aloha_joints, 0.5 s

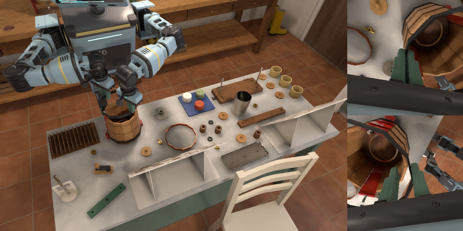R joints 115 29 -86 117 97 -94 -36, 388 -81 238, 0 0 -100, -82 -57 0, 22. L joints 124 10 -102 78 -74 84 10, 522 12 240, 0 0 -100, -83 -56 0, 3. Torso joints 458. Base. Camera 1258 -109 1094, -57 26 -78, 39 92 3
[2.172, 0.173, -1.778, 1.361, -1.293, 1.465, 0.174, 0.02, 2.013, 0.503, -1.507, 2.046, 1.687, -1.633, -0.629, 0.20, 0.458, 0.000, 0.000, 0.000]

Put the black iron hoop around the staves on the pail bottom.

[2.176, 0.172, -1.775, 1.395, -1.292, 1.458, 0.209, 0.20, 2.009, 0.490, -1.508, 2.020, 1.683, -1.633, -0.645, 0.20, 0.458, 0.000, 0.000, 0.000]
